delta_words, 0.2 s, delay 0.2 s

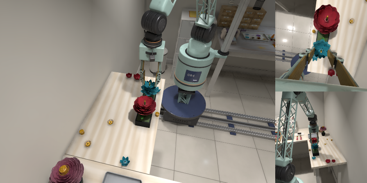R 69 611 704, 0 100 -1, -98 0 19, 61. Base. Camera 788, 0 70 71, 100 0 0

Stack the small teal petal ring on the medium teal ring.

R down 1 tipaway 1 open 11 B500500500
